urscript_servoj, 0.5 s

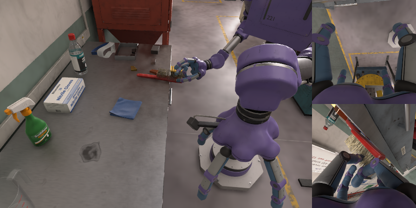R joints -56 3 124 -109 -31 43, 354 -365 52, 92 -36 -12, 37 93 0, 6, tips 0 -9 174, -26 0 113, 27 17 178, -50 0 179. L joints 74 -6 34 48 -141 141, 787 199 252, -2 8 -100, -13 -99 -8, 195, tips 0 110 179, 110 0 179, 0 -110 179, -110 0 179. Camera 1112 256 702, -51 -54 -67, -73 68 1
servoj([-0.9772, 0.0566, 2.1727, -1.9070, -0.5440, 0.7544]) # right
rq_move(247) # right
set_thumb([0.000, -0.009, 0.174]) # right
set_index([-0.026, 0.000, 0.113]) # right
set_middle([0.027, 0.017, 0.178]) # right
set_ring([-0.050, 0.000, 0.179]) # right
servoj([1.2931, -0.1106, 0.5904, 0.8406, -2.4601, 2.4690]) # left
rq_move(0) # left
set_thumb([0.000, 0.110, 0.179]) # left
set_index([0.110, 0.000, 0.179]) # left
set_middle([0.000, -0.110, 0.179]) # left
set_ring([-0.110, 0.000, 0.179]) # left

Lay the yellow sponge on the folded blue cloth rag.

servoj([-1.0061, 0.1749, 2.1687, -1.8480, -0.6005, 0.8083]) # right
rq_move(255) # right
set_thumb([0.000, -0.005, 0.172]) # right
set_index([-0.026, 0.000, 0.114]) # right
set_middle([0.023, 0.008, 0.174]) # right
servoj([1.2932, -0.1099, 0.5896, 0.8401, -2.4589, 2.4676]) # left
